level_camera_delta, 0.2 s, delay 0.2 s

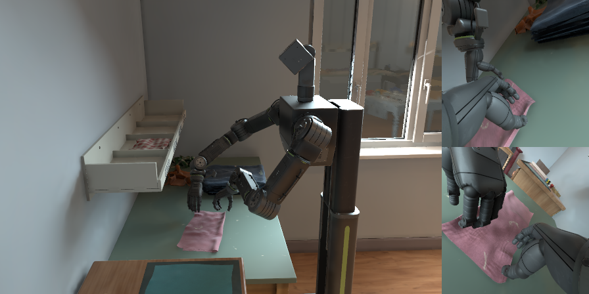R -123 825 1641, 0 100 0, -13 0 -99, 44, tips 12 11 105, 18 68 105, 3 68 106, -10 68 103, -23 70 92. L -4 825 1627, 0 100 0, 89 0 -46, 33, tips 12 -16 104, 18 -61 105, 3 -62 105, -10 -62 102, -23 -64 91. Base. Camera 867, -1 31 95, 100 2 0

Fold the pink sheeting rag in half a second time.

R501522497501500500494t500502500i500498500m500498500r500499500l500499500 L495523502499499501501t500500500i500501501m500499501r500500500l500501500 B500500500
